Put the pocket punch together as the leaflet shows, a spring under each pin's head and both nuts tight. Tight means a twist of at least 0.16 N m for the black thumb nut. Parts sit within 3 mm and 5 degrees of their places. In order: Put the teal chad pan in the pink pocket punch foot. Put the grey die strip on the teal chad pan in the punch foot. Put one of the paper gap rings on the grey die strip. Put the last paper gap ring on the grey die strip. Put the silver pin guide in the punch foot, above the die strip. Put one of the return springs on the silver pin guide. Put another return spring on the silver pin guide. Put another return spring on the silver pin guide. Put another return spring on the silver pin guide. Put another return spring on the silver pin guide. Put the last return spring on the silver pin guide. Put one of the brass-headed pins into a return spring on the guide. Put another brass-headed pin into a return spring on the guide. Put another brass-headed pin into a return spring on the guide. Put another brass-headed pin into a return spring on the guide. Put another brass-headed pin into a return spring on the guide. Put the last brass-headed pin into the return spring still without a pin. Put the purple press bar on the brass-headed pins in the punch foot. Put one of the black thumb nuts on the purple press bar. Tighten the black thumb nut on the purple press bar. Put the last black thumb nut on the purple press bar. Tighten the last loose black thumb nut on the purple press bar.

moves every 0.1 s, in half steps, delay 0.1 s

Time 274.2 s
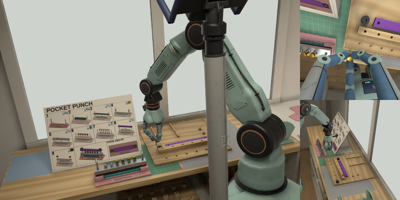C523 R492667531501600501600499493009t500488646i511506646m488506646e541547488

R409490454
R409490452
R409490454
R410490457
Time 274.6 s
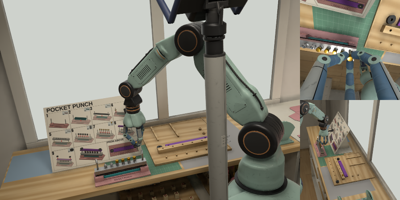C523 R472665521501600501600499492009t500488646i511506646m488506646e532551485

R412492457
R421502461
R437512468
R457520478
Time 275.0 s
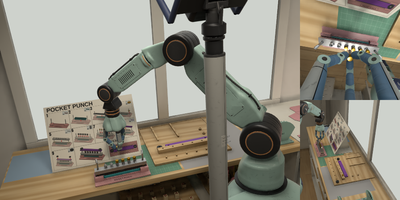C523 R452664512501600501600499492009t500488646i511506646m488506646e521558481

R475528488
R490524494
R496512498
hold
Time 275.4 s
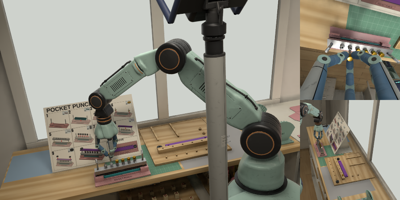C523 R446669508500600500600500492009t500488646i511506646m488506646e516563481

hold
hold
R500500500498500499500
R502502501497500497500
R502504501497500497500
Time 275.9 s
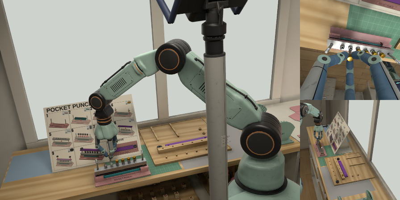C523 R446669508500600500600500492009t500488646i511506646m488506646e516563481

R499506502
R500510500
R500514500
R500516500
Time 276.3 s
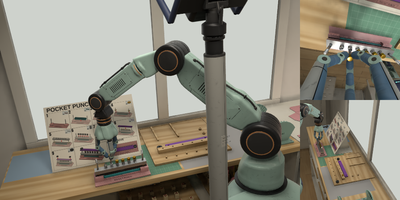C523 R446671508502600499600498492009t500488646i511506646m488506646e515564482

R500518500
R500516500
R500514500
R500512500
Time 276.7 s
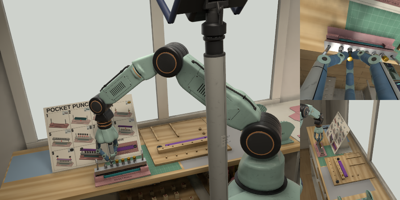C523 R446675508502600498600498492009t500488646i511506646m488506646e514566482

R500512500
R500508500
hold
hold
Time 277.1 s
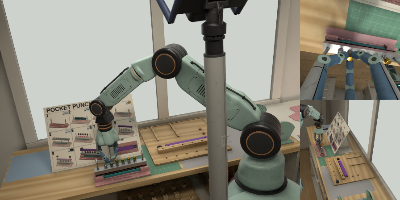C523 R446677508502600499600498492009t500488646i511506646m488506646e513567483

R500502500
R500506500
R500510500
hold
hold
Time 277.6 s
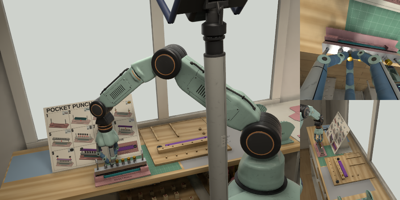C523 R446678508502600499600498492009t500488646i511506646m488506646e512568483

R500500500
hold
Rt500505498i494497497m506497497
Rt500502499i498499499m502499499
Rt500499500i501501500m499501500
Rt500497500i503502500m497502500
Rt500496500
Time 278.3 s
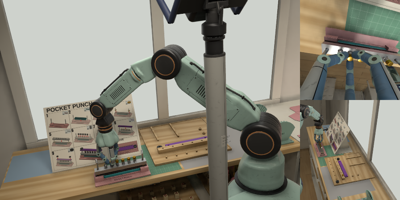C523 R446679508502600499600498492011t500487646i512507647m487507647e512568483

Ri502501500m498501500
Ri502501500
hold
hold
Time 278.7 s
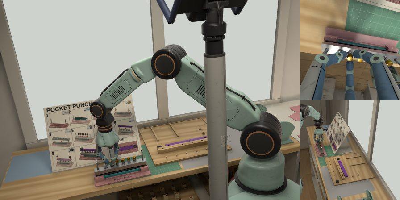C523 R446678508502600499600498492017t500484646i514508647m485508647e512568483

R500500500
R500496500
R501478503
R508458507
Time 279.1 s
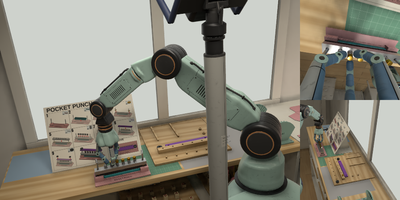C523 R446678508502600499600498492018t500483646i515509647m485508647e513568483

R527448520t500499500
R548450535
R569470548
R579494554
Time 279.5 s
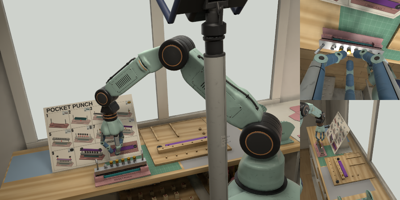C523 R454667514501600499600499492019t500483646i515509647m485508647e519561483

R581504557
R582506557
R584508558
R584508558
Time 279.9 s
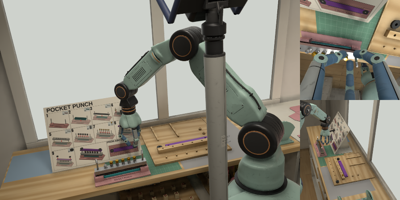C523 R472668526501600498600499492019t500483646i515509647m485508647e529555488

R584508554
R587508551
R590510550
R591510548
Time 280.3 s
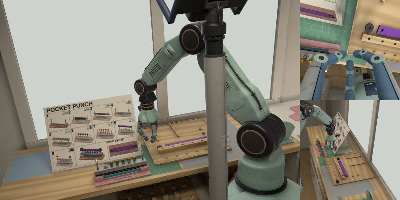C523 R491670538501600498600499492019t500483646i515509647m485508647e538552493

R594510545503498499500
R596510541
R595510537
R596510535
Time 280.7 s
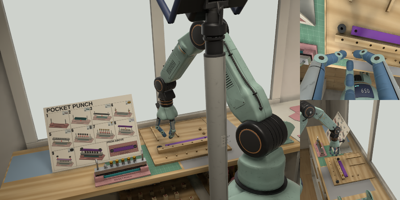C523 R513672547501600499600499493019t500483646i515509647m485508647e547549497

R597510533
R599510534500500500500
R596508530
R597508531
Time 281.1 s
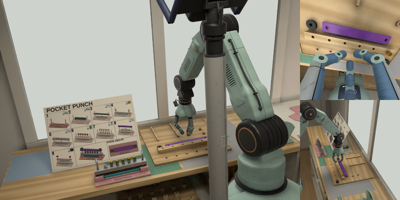C523 R534675555500600499600500493019t500483646i515509647m485508647e557548501

R591508531
R585510530
R574510524503500499500
R562512517
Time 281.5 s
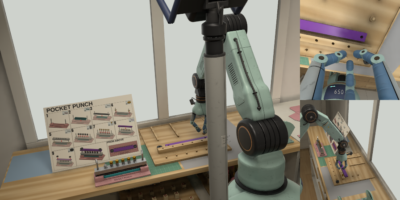C523 R554677561500600499600500493019t500483646i515509647m485508647e565549505

R545516512
R529520509
R513514505
hold
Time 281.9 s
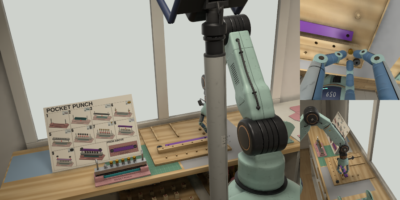C523 R563680563500600500600500493019t500483646i515509647m485508647e570550508

hold
hold
R500510500
R498526499
R498530499
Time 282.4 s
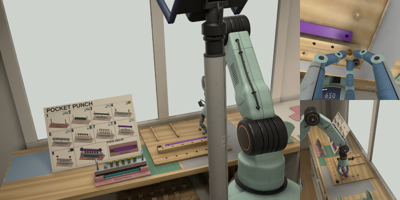C523 R563682563501600500600499493019t500483646i515509647m485508647e570551509

R500524500
R500514500
hold
hold
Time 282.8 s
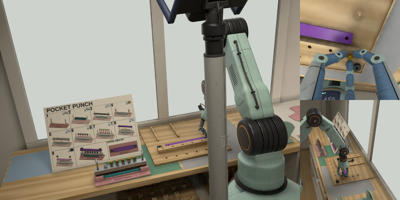C523 R563686563501600500600499493019t500483646i515509647m485508647e569554512

hold
Rt500504501i495498500m505498500
hold
Rt500505500i495497500m505497500
Rt500506500i495497500m505497500
Rt500503498i497498498m503498498
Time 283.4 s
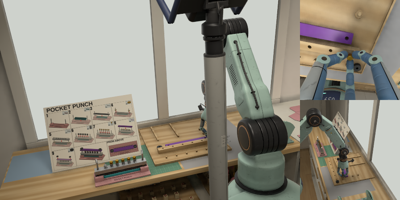C523 R563686563501600500600499493011t500486647i512507647m488507647e569554512

Rt500505497i493495495m508496495
Rt500507496i491494494m510494494
Ri491495495m509495495
hold
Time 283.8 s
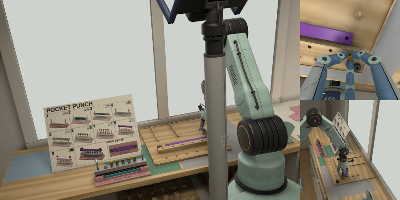C523 R563686563501600500600499493009t500487647i511506647m489506647e569554512

hold
R500476500
R496452498
R474442485
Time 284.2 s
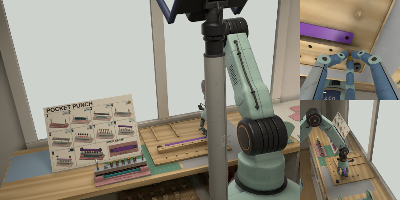C523 R563684563501600500600499493009t500487647i511506647m489506647e569553511

R447444472
R422460464499502502500
R409478459
R402488454
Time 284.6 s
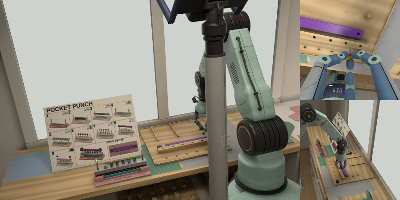C523 R552673558500600500600500492009t500487647i511506647m489506647e566546501

R400492453500502500500
R402494454
R402492454
R402490454499502502500
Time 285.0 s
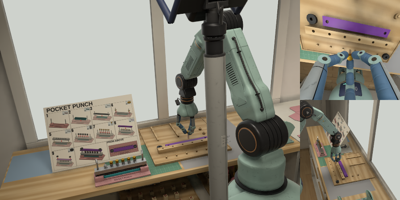C523 R530671548501600501600499491009t500487647i511506647m489506647e557545495

R400492453
R404494454497502501500
R406494455
R404492454
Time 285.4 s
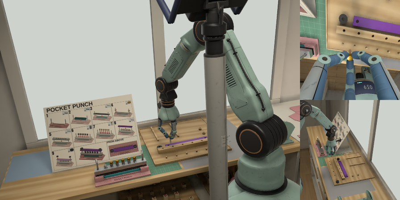C523 R509669538501600500599499490009t500487647i511506647m489506647e549545491

R402490454499502502500
R402490454
R402488454
R402488454499502502500
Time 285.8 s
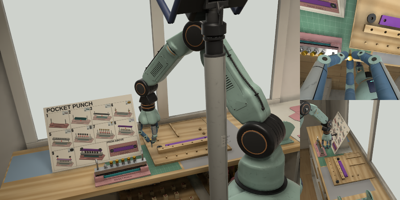C523 R487667528501600500599499489009t500487647i511506647m489506647e539548487

R404490454
R404490454499502502500
R403490452
R404490454
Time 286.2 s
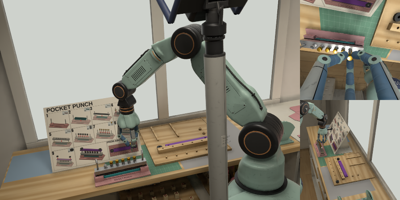C523 R466664518501600500599499488009t500487647i511506647m489506647e529553484

R412494457500502500500
R423504462
R440516471499502502500
R462526482
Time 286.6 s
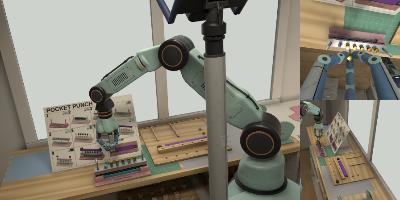C523 R446664509501600500599499487009t500487647i511506647m489506647e517561480

R480530490
R494520498
R500506500
hold
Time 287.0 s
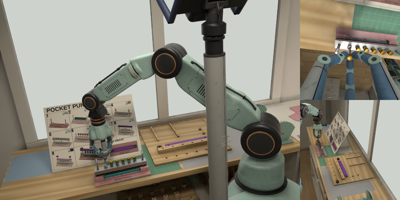C523 R440669506501600500599499486009t500487647i511506647m489506647e513566480

hold
R500500500
R499502502501500503500
R499506502500500504500
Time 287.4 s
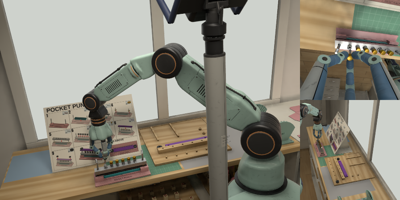C523 R440669506500600500599500486009t500487647i511506647m489506647e513566480

R499508502
R499508502
R500510500
R500514500
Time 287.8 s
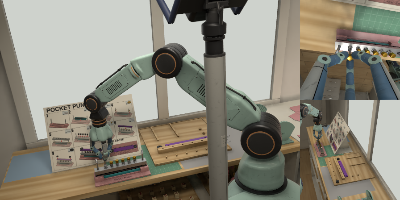C523 R440671506498600500599502486009t500487647i511506647m489506647e513566480

R500518500
R500518500
R500516500
R500514500
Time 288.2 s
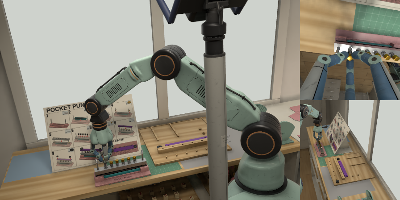C523 R440674506498600500599502486009t500487647i511506647m489506647e512568481

R500512500
R500510500
hold
hold
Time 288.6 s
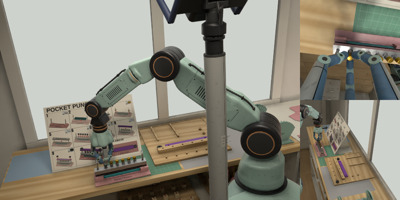C523 R440677506498600500599502486009t500487647i511506647m489506647e511569481

hold
R500504500
R500510500
R500510500
hold
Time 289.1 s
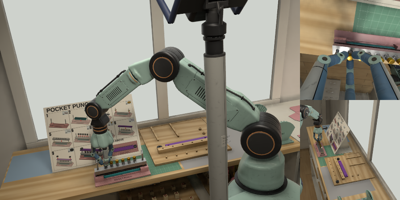C523 R440678506498600500599502486009t500487647i511506647m489506647e510569481

hold
hold
Rt500503499i496497498m504497498
Rt500499500i499500500m501500500
Rt500498500i502501500m498501500
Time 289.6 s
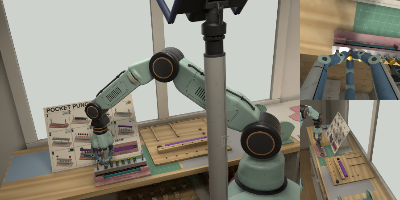C523 R440678506498600500599502486009t500487647i511506647m489506647e510570481

Rt500496500i503502500m496502500
Ri503502499
Rm497502500
hold
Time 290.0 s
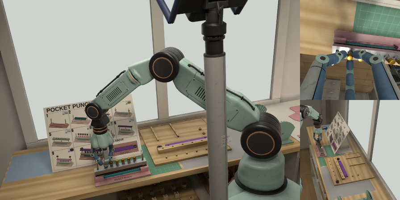C523 R440678506498600500599502486016t500483647i514508647m486508647e510570481

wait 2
R500498500
R502486501500496500500
R505468504500490500500
R520462521500480500500
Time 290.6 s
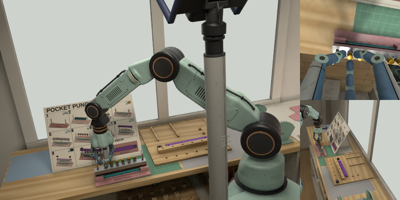C523 R440677506498600500599502487019t500482647i515509646m484509647e511569481

R545470544500466500500
R564486561501456498500
R574502567501452498500
R574510567501450498500
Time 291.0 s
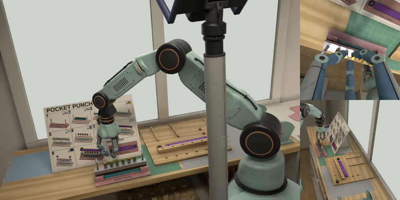C523 R449671515498600500599502511019t500482647i515509646m484509647e517563484

R573512569501448498500
R571514570500450500500
R574516573500448500500
R575514570503450499500
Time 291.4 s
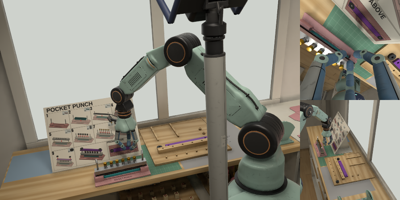C523 R466674530499600499588501548019t500482647i515509646m484509647e525560492

R576514568503450499500
R575516565501448498500
R578518562501448498500
R580516558501450498500
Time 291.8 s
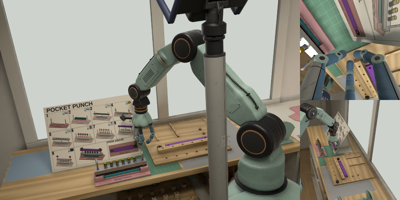C523 R483677545499600500563501578019t500482647i515509646m484509647e532560499

R584514558501450498500
R586514554500450500500
R589516552502448501500
R587514546503450499500
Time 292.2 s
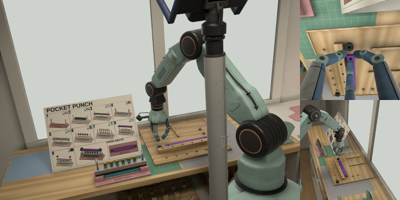C523 R501681558499600499529501596019t500482647i515509646m484509647e541560506

R583512545501452498500
R575512539501458498500
R566510534501464498500
R554506526501470498500
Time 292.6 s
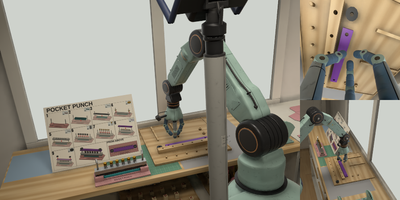C523 R520684567499600500493500600019t500482647i515509646m484509647e549560512

R538504522501478498500
R526504515501486498500
R510502506500494500500
R502500501500498500500
